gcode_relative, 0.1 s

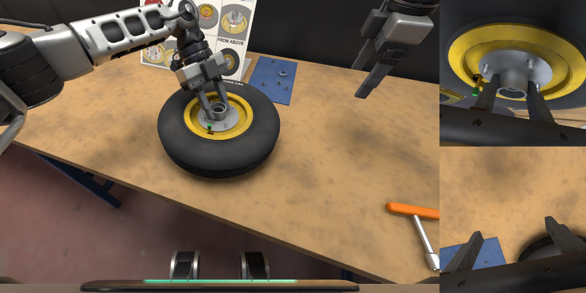R 461 -301 182, 0 0 -100, -94 34 0, 96. L 458 4 90, -44 -37 -82, 65 -76 0, 40. Base. Head 0 54. Camera 113 0 408, 59 0 -81, 0 -100 0

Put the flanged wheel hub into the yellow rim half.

T2 G91 G1 X0.3 Y0.1 Z-1.0 A0.0 B0.0 C0.0 S54.4
